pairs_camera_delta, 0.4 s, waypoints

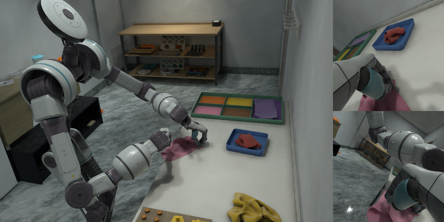R -2 194 1741, 16 61 77, 18 -79 59, 0, tips 17 60 149, 26 66 154, 6 63 152. L 194 198 1802, 6 89 44, -92 22 -33, 0, tips 21 -59 149, 30 -67 153, 6 -64 151. Base. Camera 1024, -7 -89 -45

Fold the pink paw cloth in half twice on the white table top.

R: position x=+0 y=-7 z=-3 thumb thumb_x=+7 thumb_y=+19 thumb_z=-9 index index_x=+3 index_y=-21 index_z=-9 middle middle_x=+0 middle_y=-4 middle_z=-2 | L: position x=-1 y=-12 z=-6 rotation rx=+0.0 ry=-0.1 rz=+0.1 thumb thumb_x=+4 thumb_y=-18 thumb_z=-8 index index_x=-1 index_y=+16 index_z=-7 middle middle_x=+0 middle_y=+2 middle_z=-1 | base forward=+0 left=+0 turn_left=+0.0
